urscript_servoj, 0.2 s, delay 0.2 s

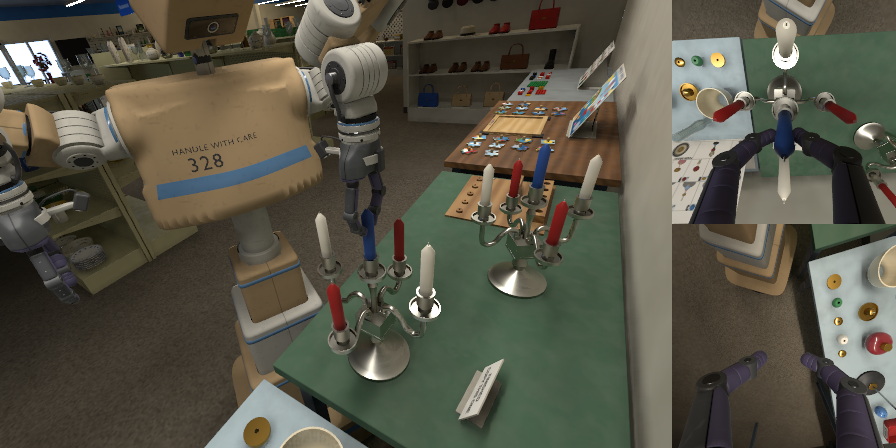R joints 138 54 -114 133 -83 30 153, 284 -328 330, 0 0 -100, 98 22 0, 38, tips 0 -28 146, 0 27 147. L joints 130 7 -122 85 -67 40 105, 425 144 342, 0 0 -100, -50 87 0, 15, tips 0 17 145, 0 -15 146. Torso joints 554. Base. Camera 838 -73 637, -79 31 -53, 43 89 -12
servoj([2.4080, 0.9397, -1.9824, 2.3248, -1.4556, 0.5271, 2.6631]) # right
rq_move(178) # right
set_thumb([0.000, -0.028, 0.146]) # right
set_index([0.000, 0.027, 0.147]) # right
servoj([2.2617, 0.1228, -2.1317, 1.4809, -1.1704, 0.7057, 1.8311]) # left
rq_move(225) # left
set_thumb([0.000, 0.017, 0.145]) # left
set_index([0.000, -0.015, 0.146]) # left
set_torso([0.554])
set_base([0.000, 0.000, 0.0000])

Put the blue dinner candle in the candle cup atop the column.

servoj([2.4074, 0.9387, -1.9827, 2.3233, -1.4555, 0.5269, 2.6623]) # right
set_thumb([0.000, -0.028, 0.147]) # right
set_index([0.000, 0.027, 0.146]) # right
servoj([2.2564, 0.1246, -2.1305, 1.4838, -1.1690, 0.6989, 1.8327]) # left
rq_move(255) # left
set_thumb([0.000, 0.006, 0.141]) # left
set_index([0.000, 0.001, 0.139]) # left
set_base([0.000, 0.000, -0.0001])
